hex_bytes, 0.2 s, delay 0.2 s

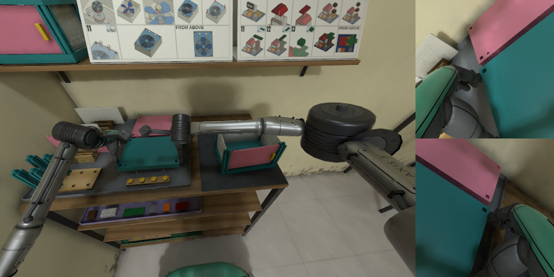R -98 437 387, -6 100 0, -6 0 100, 96, tips 14 -11 123, 21 106 124, 4 106 125, -12 107 121, -27 102 104. L -334 435 361, -8 100 -1, 16 1 -99, 96, tips 15 12 123, 22 -106 124, 4 -106 125, -13 -107 122, -28 -104 102. Base. Head -6 36. Camera 1282, 1 70 72, 100 -2 0

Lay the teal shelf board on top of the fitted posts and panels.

7F67FD7FF80380480A0008008008008008008008008008008008008008008008007F7804800800800800000800800800800800800800800800800800800800800800800800800800800
